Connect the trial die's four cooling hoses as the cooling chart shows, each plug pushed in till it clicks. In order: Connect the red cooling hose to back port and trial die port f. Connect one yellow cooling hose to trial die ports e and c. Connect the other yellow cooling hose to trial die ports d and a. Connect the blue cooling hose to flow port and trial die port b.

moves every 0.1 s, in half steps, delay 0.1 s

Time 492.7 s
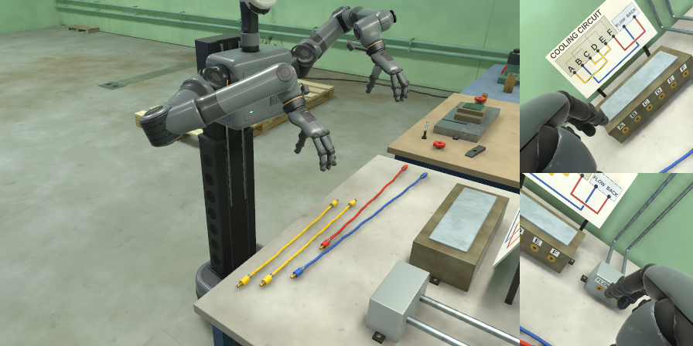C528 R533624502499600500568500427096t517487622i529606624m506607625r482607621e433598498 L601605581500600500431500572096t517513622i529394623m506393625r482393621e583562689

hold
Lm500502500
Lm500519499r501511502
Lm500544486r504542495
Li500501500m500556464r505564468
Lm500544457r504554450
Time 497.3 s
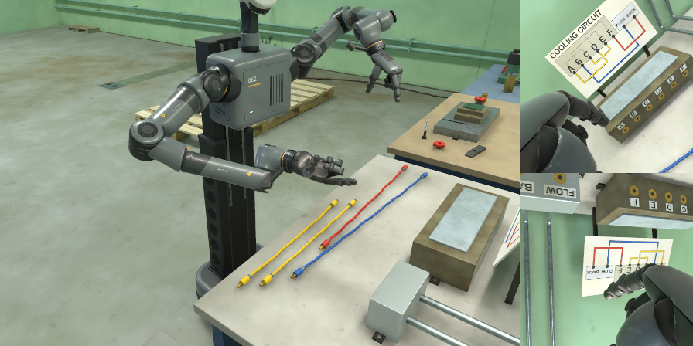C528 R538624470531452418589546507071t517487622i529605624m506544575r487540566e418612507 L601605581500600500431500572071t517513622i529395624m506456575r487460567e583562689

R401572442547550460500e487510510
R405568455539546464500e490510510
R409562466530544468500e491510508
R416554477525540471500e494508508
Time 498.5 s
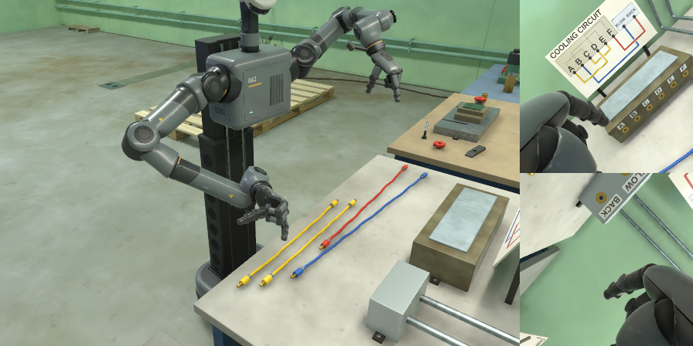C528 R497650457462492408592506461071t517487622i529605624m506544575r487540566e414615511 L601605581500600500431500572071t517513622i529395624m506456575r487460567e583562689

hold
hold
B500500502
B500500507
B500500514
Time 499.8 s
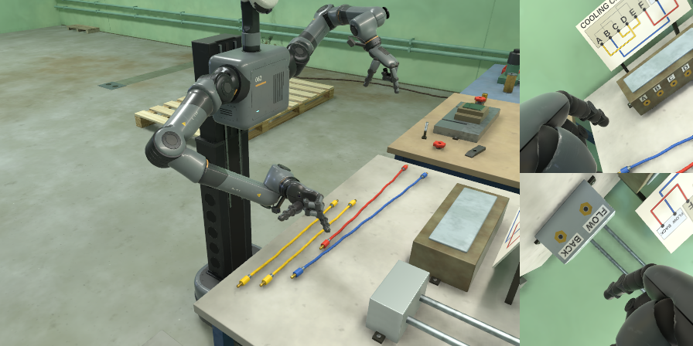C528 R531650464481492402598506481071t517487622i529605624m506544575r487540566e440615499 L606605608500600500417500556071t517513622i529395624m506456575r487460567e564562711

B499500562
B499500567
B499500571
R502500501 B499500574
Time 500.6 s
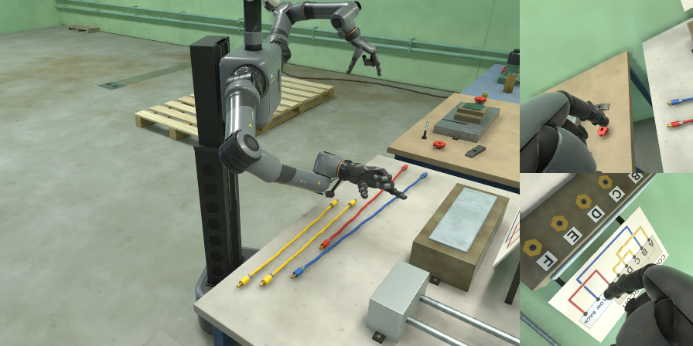C528 R591650500524492403597506523071t517487622i529605624m506544575r487540566e495615494 L599605662500600500401500517071t517513622i529395624m506456575r487460567e516562738

B498500585
B499500585
B499500585
B498500585
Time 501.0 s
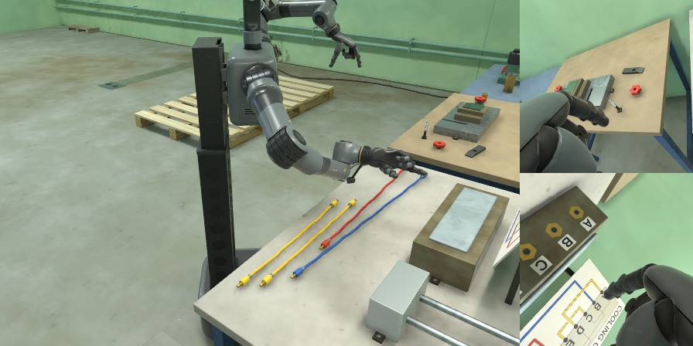C528 R617650532548492412588506547071t517487622i529605624m506544575r487540566e527615502 L584605691500600500400500491071t517513622i529395624m506456575r487460567e484562743

R500500500 B498500584
B499500583
B499500581
B498500579
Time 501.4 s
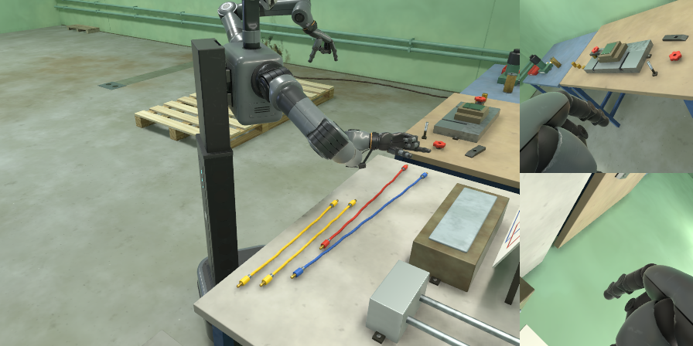C528 R635650570568492427573506568071t517487622i529605624m506544575r487540566e554615518 L562605716500600500406500466071t517513622i529395624m506456575r487460567e453562741

B498500576
B499500573
B499500569
B499500565
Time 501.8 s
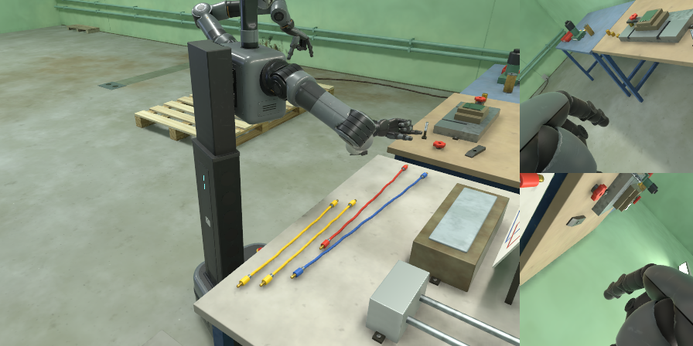C528 R642650607583492445556506583071t517487622i529605624m506544575r487540566e575615537 L538605732500600500416500446071t517513622i529395624m506456575r487460567e426562732

L501500498 B499500561
R500500497 B499500556
B499500551
B499500545
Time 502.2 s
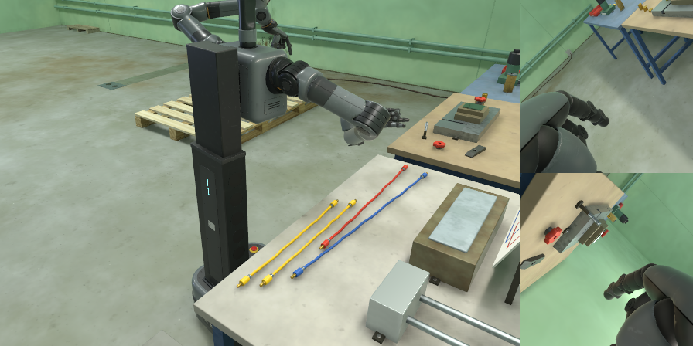C528 R641650636592492461540506592071t517487622i529605624m506544575r487540566e588615555 L517605741500600500427500431071t517513622i529395624m506456575r487460567e407562721

B499500540
R501500498 B499500535
B499500529
L501500498 B500500523
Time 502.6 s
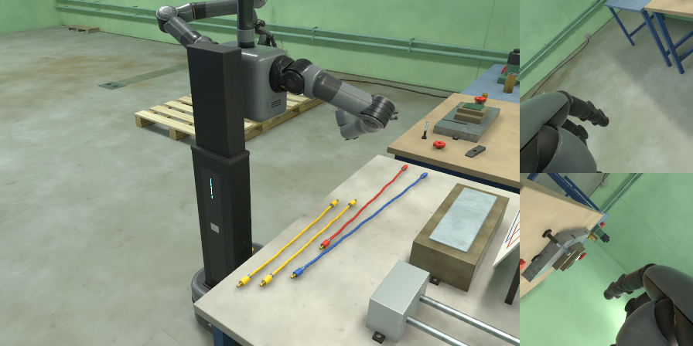C528 R638650655596492472529506596071t517487622i529605624m506544575r487540566e594615567 L502605744500600500436500423071t517513622i529395624m506456575r487460567e397562712

R500500497 B500500516
L503500500 B500500510
R501500498 B499500504
R501500498 B491500501
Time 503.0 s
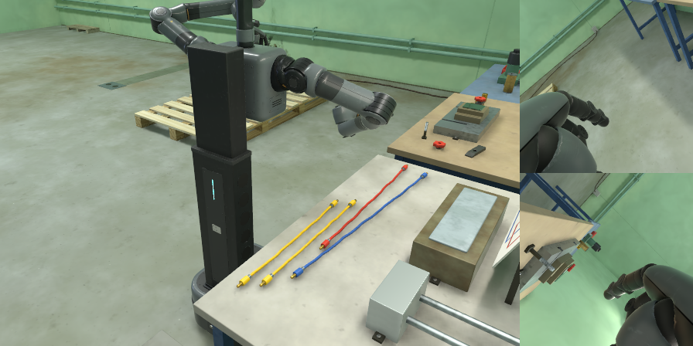C528 R636650662597492476524506597071t517487622i529605624m506544575r487540566e596615571 L497605745500600500439500420071t517513622i529395624m506456575r487460567e393562710

B477500500
B463500499
B457500500
B461500500
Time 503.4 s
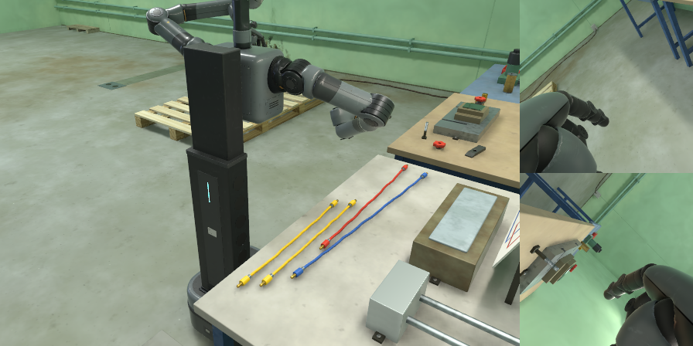C528 R630650653597492476525506597071t517487622i529605624m506544575r487540566e587615559 L490605736500600500439500421071t517513622i529395624m506456575r487460567e385562699

B472500500
hold
B499500496
B501500489
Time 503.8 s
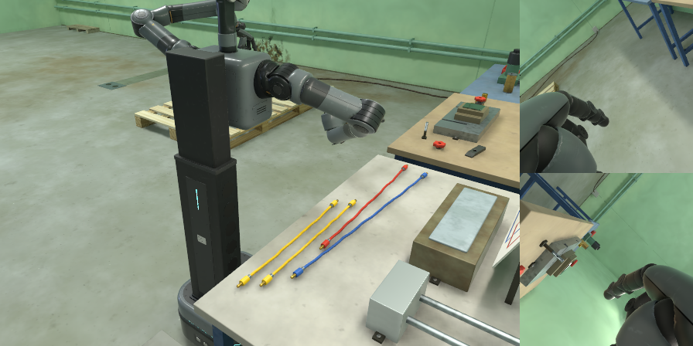C528 R623649644597492476524506597071t517487622i529605624m506544575r487540566e582615553 L483604727501600501439501420071t517513622i529395624m506456575r487460567e381562693

B500500481
B500500474
R496496492 L499496492 B499500468
B499500462
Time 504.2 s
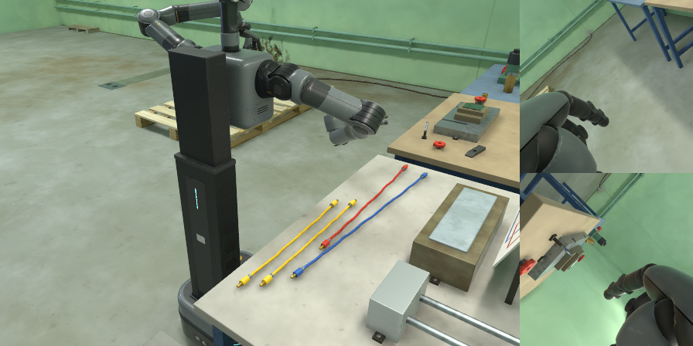C528 R625649635595492470530506595071t517487622i529605624m506544575r487540566e578615545 L491605726500600500435500424071t517513622i529395624m506456575r487460567e388563699

R504502501 L505502504 B499500456
B499500451
B499500446
B499500441
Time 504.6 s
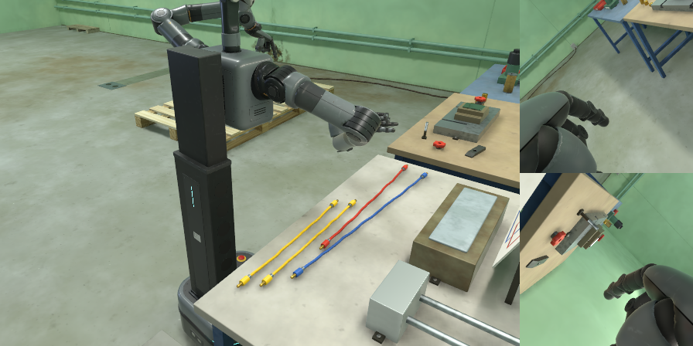C528 R628650612590492457543506590071t517487622i529605624m506544575r487540566e568614528 L508605722500600500425500434071t517513622i529395624m506456575r487460567e402563710

B499500436
B499500431
R500502500 B499500427
L501500498 B498500424
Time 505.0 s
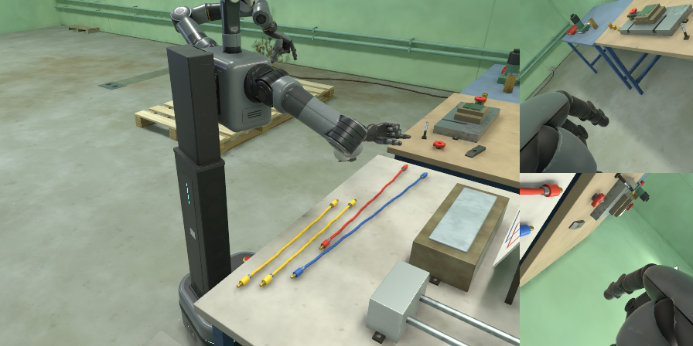C528 R626650579580492440560506580071t517487622i529605624m506544575r487540566e550614508 L530605710500600500413500450071t517513622i529395624m506456575r487460567e425563720

R500500497 B498500421
B498500419
B499500418
B499500416
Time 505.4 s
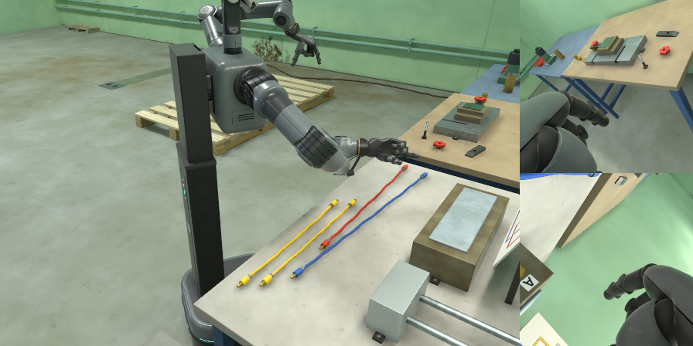C528 R615650540563492423577506563071t517487622i529605624m506544575r487540566e524614489 L553605690500600500404500473071t517513622i529395624m506456575r487460567e454563725

B498500415
B498500415
B498500416
B498500417
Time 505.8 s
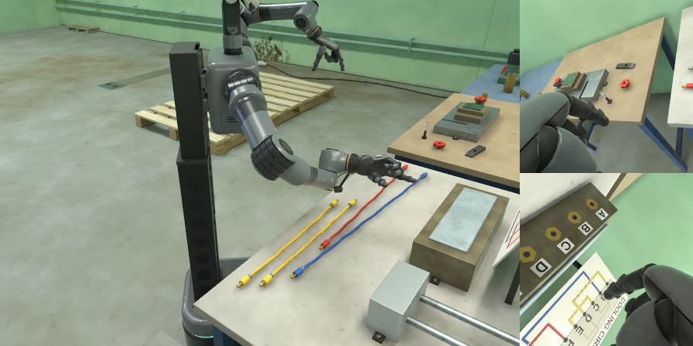C528 R593650503542492409591506541071t517487622i529605624m506544575r487540566e492614477 L572605664500600500400500498071t517513622i529395624m506456575r487460567e485563723

B498500419
B499500421
B499500424
B499500428
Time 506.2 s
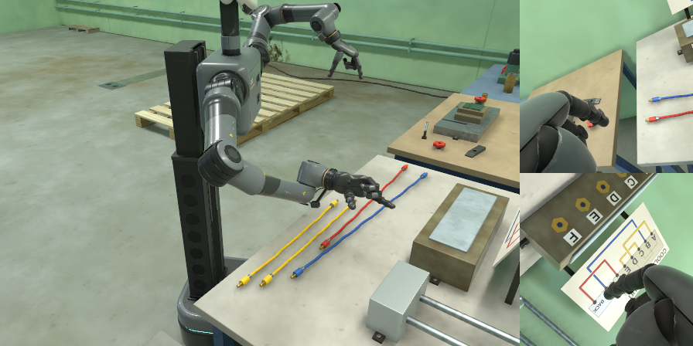C528 R565650474518492402598506518071t517487622i529605624m506544575r487540566e461614474 L583605636500600500403500522071t517513622i529395624m506456575r487460567e513563714

B498500432
B498500436
B499500440
B499500446
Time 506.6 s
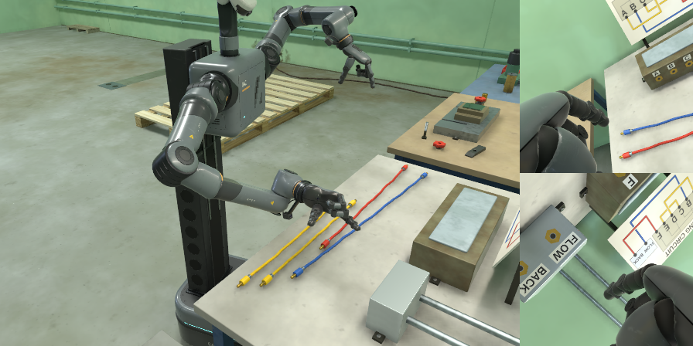C528 R536650456498492400600506498071t517487622i529605624m506544575r487540566e435614477 L587605610500600500409500542071t517513622i529395624m506456575r487460567e534563702

R502500501 L502500501 B499500452
B499500458
B499500463
R502498501 B499500470
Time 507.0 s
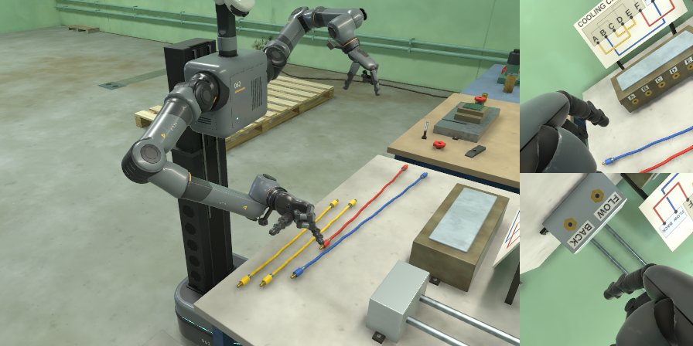C528 R514650447484492402598506483071t517487622i529605624m506544575r487540566e418614481 L586605593500600500416500554071t517513622i529395624m506456575r487460567e546563692

B500500476
R502500501 L502500501 B500500483
L502500504 B500500490
R502500501 L500500503
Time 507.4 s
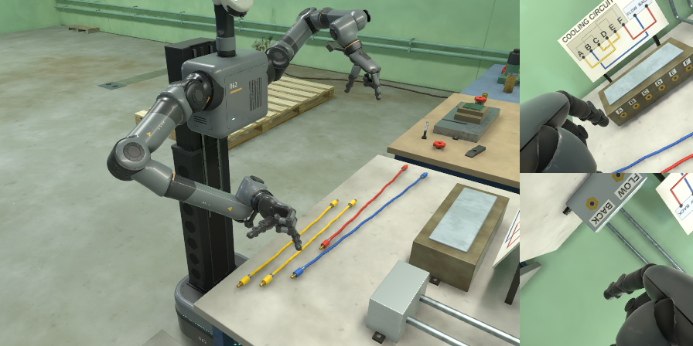C528 R503650444477492403597506477071t517487622i529605624m506544575r487540566e411615484 L585605584500600500420500560071t517513622i529395624m506456575r487460567e550562687

hold
hold
hold
hold
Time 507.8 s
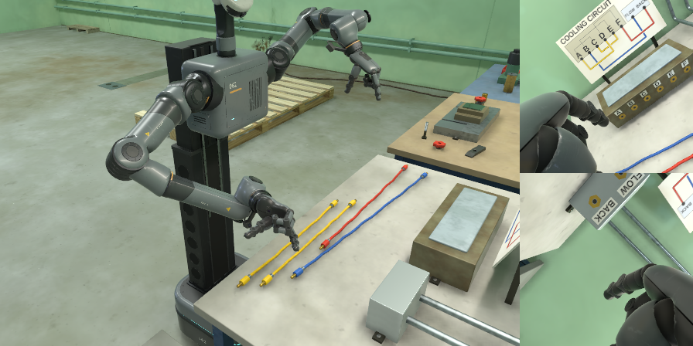C528 R503650444477492403597506476071t517487622i529605624m506544575r487540566e412615484 L585605584500600500420500560071t517513622i529395624m506456575r487460567e550562687

hold
Ri500499501
R503504505502500497500t500506502i499489502
R508510509506502492500t500511502i499483500
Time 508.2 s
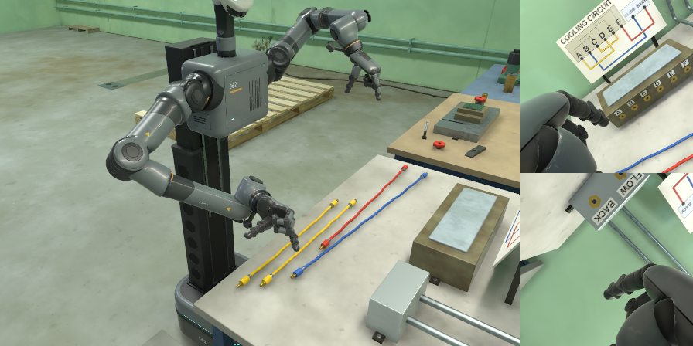C528 R504650444477493403597505477069t517488622i529603624m506544575r487540566e412615484 L585605584500600500420500560071t517513622i529395624m506456575r487460567e550562687

R513520513510504485500t500512502i499486499
R519528518515504478500t500511500i499490493
R524532524517506475500t500510495i500490487
R524536527520506472500t500509491i499489486
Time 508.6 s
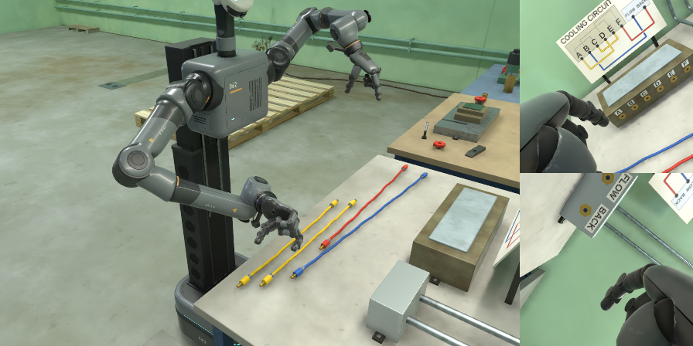C528 R507656448473506404596493473044t517503623i527583619m506544575r487540566e415624486 L585605584500600500420500560071t517513622i529395624m506456575r487460567e550562687

R524536527520506472500t500511485i499490490
R523536526518506474500t500510487i499490496
R523532523517506478500t500511492i500497499
R518526519517506485500t500509498i500498500
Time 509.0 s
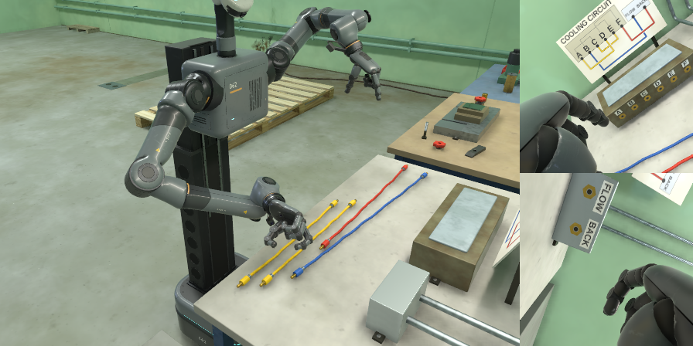C528 R512665454472525408592479466025t517516608i526571609m506544575r487540566e420633490 L585605584500600500420500560071t517513622i529395624m506456575r487460567e550562687

R516520515513506493500t500506499i499493498m500500499r500500499
R513518513511506496500t500500499i500498500m500500501r500500501e520514503
R511516512511506499500t500502499i500498500m500500501
R510516510512506502500t500501499i500499500m500500501r500500501
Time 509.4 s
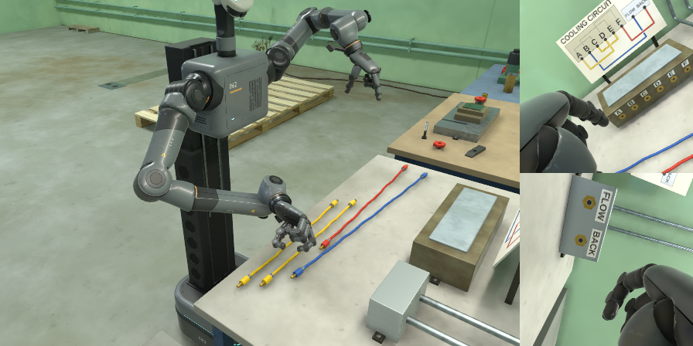C528 R515670457468535412589479460019t517521607i526569608m506544575r487540567e424637491 L585605584500600500420500560071t517513622i529395624m506456575r487460567e550562687

R513514510510504500500t501510498i499489496m500500497r500500498
R513514510511504499500t500501500i500501500m500500499r500500499
R511516512511506499500i500503501
R510516510510506500500r500500501
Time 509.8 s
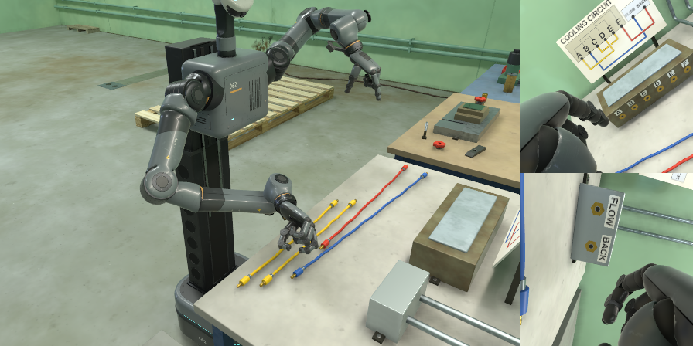C528 R518674459465542417587482454014t518525607i526566608m506544574r487540566e428641493 L585605584500600500420500560071t517513622i529395624m506456575r487460567e550562687

R510514510510506500500m500500501
R513514510510506500500
R513516510512506502500
R510516510513506500500
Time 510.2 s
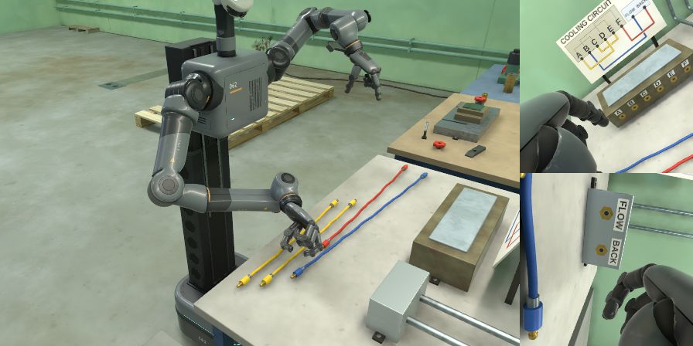C528 R520677462461549422585487449016t517523607i526569609m506544575r487540567e432644495 L585605584500600500420500560071t517513622i529395624m506456575r487460567e550562687

R510516510511506499500
R513514510510506500500
R511512509510504500500
R507512508508504499500
